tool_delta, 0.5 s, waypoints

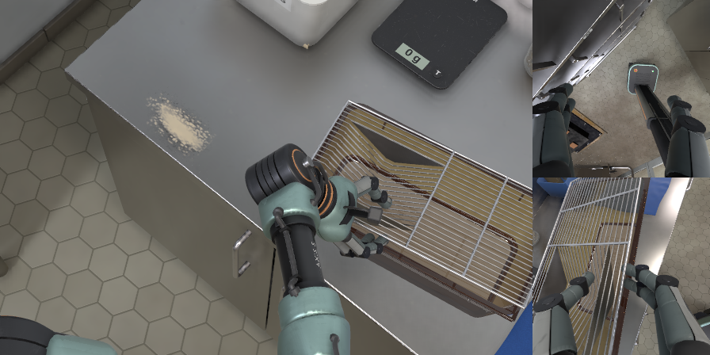R 194 1184 438, 62 78 -1, -26 20 -94, 39, tips 0 -47 146, 12 9 146, -12 10 145. L -783 854 327, 0 100 0, 100 0 8, 126, tips 0 75 145, 12 -74 147, -12 -74 147. Camera 1348, 3 91 40, 100 -3 0

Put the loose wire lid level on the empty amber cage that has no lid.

R499520493500500500502t500497500i500500499m500500500 L500500500500500500500
